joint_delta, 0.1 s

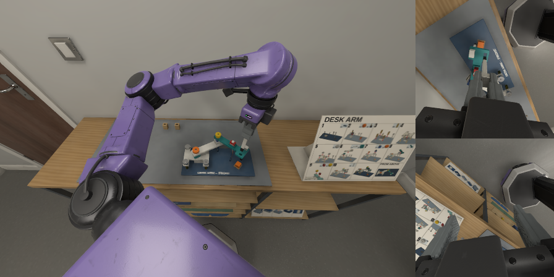R joints 161 73 45 116 69 131 -93, 391 -337 301, 0 0 -100, -99 10 0, 94. L joints 102 36 103 107 -24 -135 29, 431 95 274, 0 1 -100, -100 9 0, 13. Torso joints 709. Base. Head 34 52. Camera 113 40 618, 52 35 -78, 56 -83 0

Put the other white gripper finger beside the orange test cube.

R500501499500499500499500 L472502502515463521490487
